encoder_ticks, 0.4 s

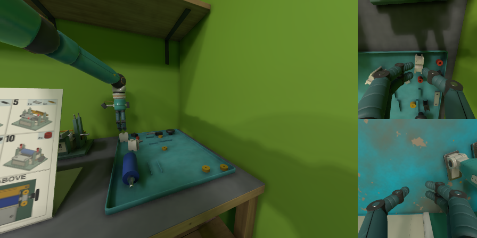R joints -1 34 -76 53 -31 -18 37, -82 -337 347, 0 0 -100, 34 94 0, 33, tips 0 -26 146, 12 24 147, -12 24 147. L joints 69 99 -81 57 -62 71 36, 381 708 884, 1 -1 -100, 42 91 0, 16, tips 0 18 146, 12 -16 146, -12 -16 146. Torso joints 449. Base. Head 46 11. Camera 170 67 1047, 68 70 -19, 72 -70 0
2034,2434,1188,2649,1699,1838,2468,33,0,-26,146,12,24,147,-12,24,147,2834,3175,1123,2696,1345,2861,2456,16,0,18,146,12,-16,146,-12,-16,146,449,0,0,2048,2570,2173

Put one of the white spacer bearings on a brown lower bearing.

2034,2434,1187,2649,1700,1838,2468,33,0,-26,146,12,24,147,-12,24,147,2822,3151,1121,2670,1345,2851,2436,30,0,26,146,12,-24,146,-12,-24,146,449,0,0,2048,2570,2172
